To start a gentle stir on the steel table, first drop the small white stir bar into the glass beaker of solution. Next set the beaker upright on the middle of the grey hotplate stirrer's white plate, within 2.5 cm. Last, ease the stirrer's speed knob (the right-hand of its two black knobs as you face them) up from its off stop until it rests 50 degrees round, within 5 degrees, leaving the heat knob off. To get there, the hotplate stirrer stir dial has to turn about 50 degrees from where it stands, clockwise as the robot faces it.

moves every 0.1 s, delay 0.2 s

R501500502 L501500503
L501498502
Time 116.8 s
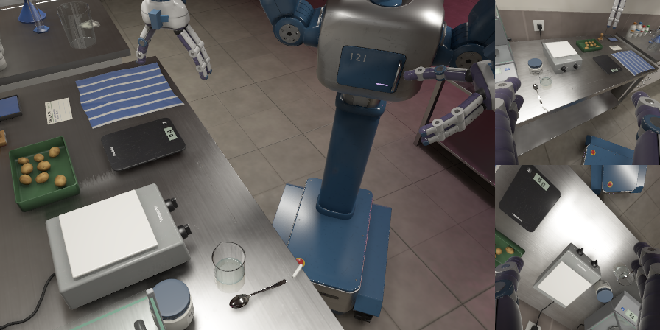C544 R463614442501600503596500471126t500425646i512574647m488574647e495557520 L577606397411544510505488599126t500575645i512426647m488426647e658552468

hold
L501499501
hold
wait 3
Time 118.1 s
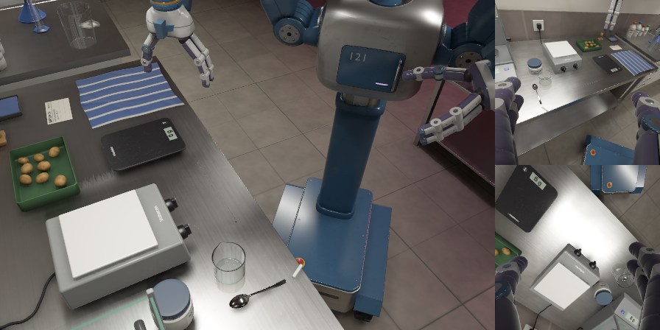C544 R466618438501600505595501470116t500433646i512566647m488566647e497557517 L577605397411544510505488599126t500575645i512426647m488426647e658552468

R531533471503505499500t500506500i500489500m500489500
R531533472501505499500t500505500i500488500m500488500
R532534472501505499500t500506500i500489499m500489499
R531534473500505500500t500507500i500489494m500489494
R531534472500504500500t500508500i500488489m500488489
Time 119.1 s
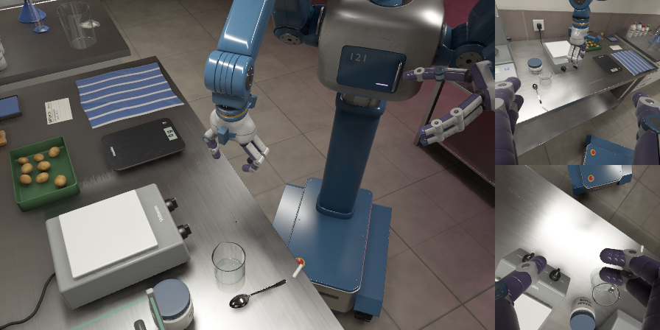C544 R497654407502599513589504454057t500456644i512530632m488530632e519564478 L577606397411544510505488599126t500575645i512426647m488426647e658552468

R532533473497504501500t500511490i500494499m500494499
R532533473496503501500t500508495
R532534473496503500500t500506498i500497500m500497500
R532533474496503500500t500505500
R533533475495503500500t500504500i500501500m500501500
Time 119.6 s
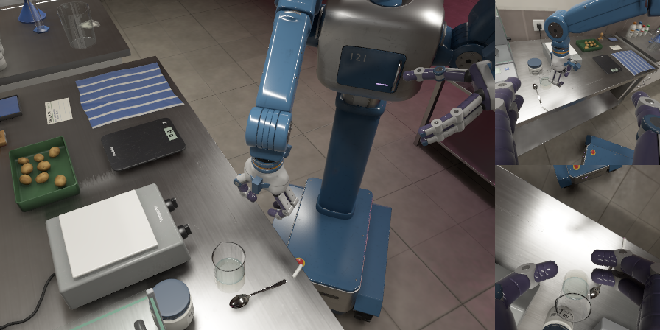C544 R513673391500600509586504448033t500471630i512522630m488522630e530577463 L577606397411544510505488599126t500575645i512426647m488426647e658552468

R533532475495503500500t500505499i500499499m500499499
R531529477495503500500t500504500i500499500m500499500
R524523483495502500500t500503499i500497499m500497499
R517516490496502500500t500499500i500500501m500500501
R509507497t500500501
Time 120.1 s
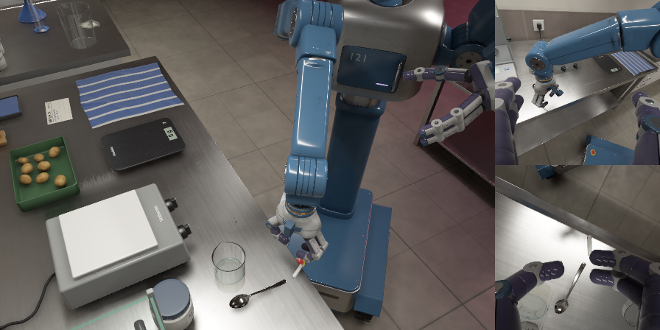C544 R529690377500600503582502443025t500478629i512520630m488520630e538593453 L577606397411544510505488599126t500575645i512426647m488426647e658552468

Rt500500501
R502498504
hold
hold
hold
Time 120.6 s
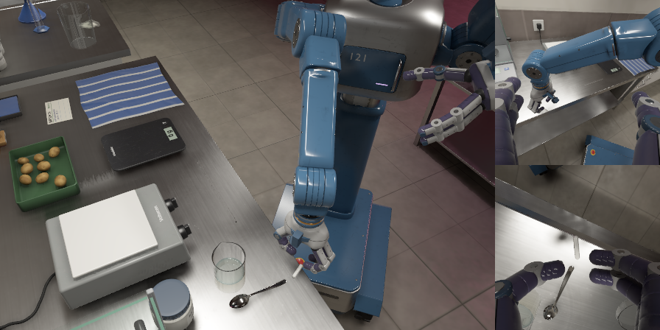C544 R531693374500600501581501442025t500478630i512520631m488520631e540598451 L577606397411544510505488599126t500575645i512426647m488426647e658552468

hold
R502498505
hold
hold
hold
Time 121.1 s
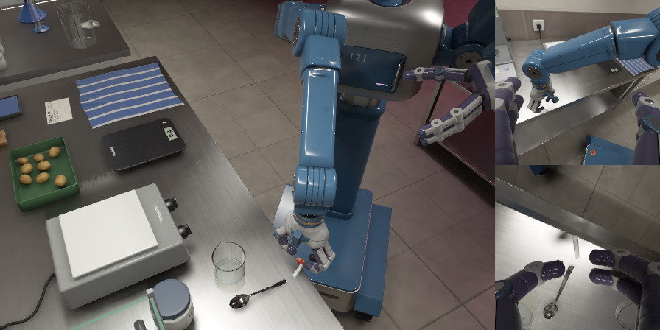C544 R531693374500600500581501442025t500478630i512520631m488520631e540597451 L577606397411544510505488599126t500575645i512426647m488426647e658552468

R502508504500499499500t500501500i500499500m500499500
R501518503
R500524503500498499500t500502500
R500525503
R501522505500499500500
R502517506
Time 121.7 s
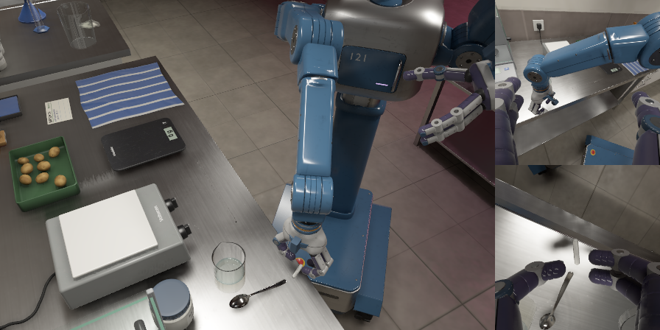C544 R531699374500600501582500443023t500479630i512519631m488519631e538602450 L577606397411544510505488599126t500575645i512426647m488426647e658552468

R503512506
R503510506
R502506507
R502506508t500499500
hold
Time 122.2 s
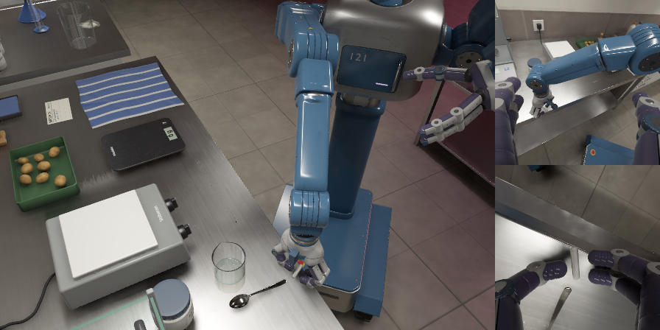C544 R531707373500600500582500443021t500480629i512519630m488519630e537607448 L577605397411544510505488599126t500575645i512426647m488426647e658552468

hold
R502504509t500504501i500496501m500496501
hold
R502503509i500496501m500496501
Rt500503500i500495500m500495500
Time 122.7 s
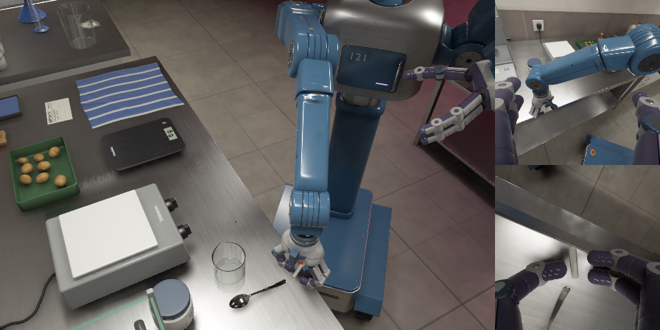C544 R531707373500600499582500443020t500480629i512518630m488518630e537608448 L577605397411544510505488599126t500575645i512426647m488426647e658552468

Rt500503500i500495500m500495500
Rt500503500i500495500m500495500
Rt500503500i500496500m500495500
Rt500503500i500496500m500496500
Rt500504500i500496500m500495500
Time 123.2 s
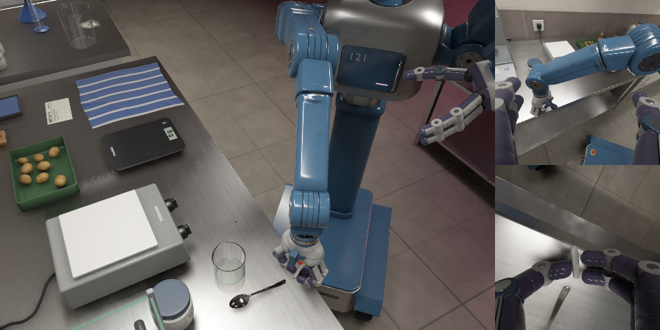C544 R531707373500600500582500443007t500486629i512511630m488511630e537607448 L577606397411544510505488599126t500575645i512426647m488426647e658552468

Rt500500499i500499500m500499500
R502498509t500503497i500497498m500497498
R501491508t500507495i500495496m500495496
R496480506499499500500t500509495i500494496m500494496
R489472505497498502500t500509496i500493497m500493497
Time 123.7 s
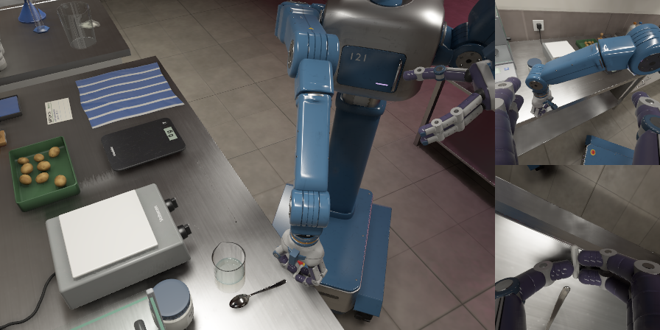C544 R531707373500600500582500443004t500487629i512508630m488508630e537607448 L577606397411544510505488599126t500575645i512426647m488426647e658552468

R483464504495497503500
R479460504494497503500
R475460503493497504500i500493496m500492496
R470463501492497505500
R465470499491496506500
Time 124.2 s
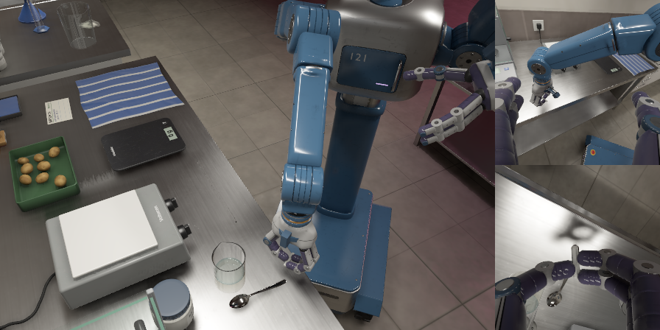C544 R523691372497600492584499446001t500489629i512508630m488507630e536594453 L577606397411544510505488599126t500575645i512426647m488426647e658552468

R460478498490496507500
R458488498489496507500
R459495498490496506500
R467500499492497505500
R478502500495498504500
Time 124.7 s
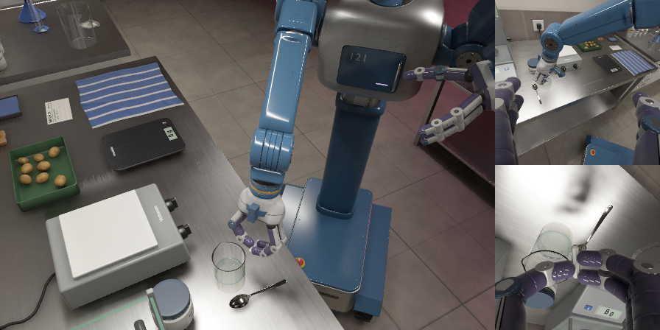C544 R503678370487596475588499452001t500489629i512508630m488507630e529583459 L577606397411544510505488599126t500575645i512426647m488426647e658552468

R490501501497499502500
R498500502
hold
R502499502500500501500
hold
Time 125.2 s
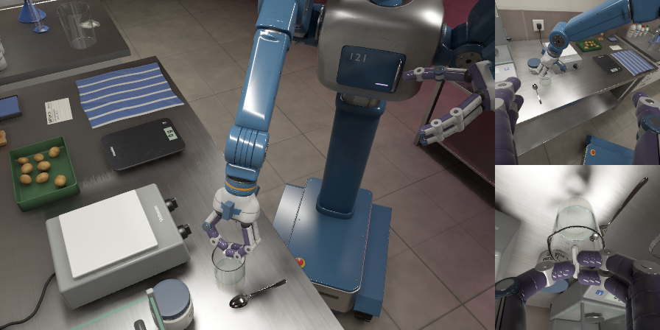C544 R492678369484593467589499455001t500489629i512508630m488507630e522582461 L577606397411544510505488599126t500575645i512426647m488426647e658552468

hold
R501503502
R501506502t500506496i500495497m500494497
Rt500502499i500498499m500498499
Rt500499500i500501500m500501500
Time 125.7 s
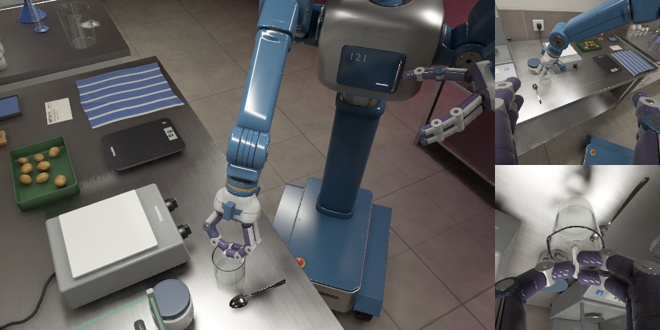C544 R493679368483593467589500455001t500489629i512508630m488507630e523582460 L577606397411544510505488599126t500575645i512426647m488426647e658552468

R502497502t500497500i500503500m500503500
Rt500495500i500506500m500506500
R501496502t500487500i500515500m500515500
R501496503t500490500
R501494503
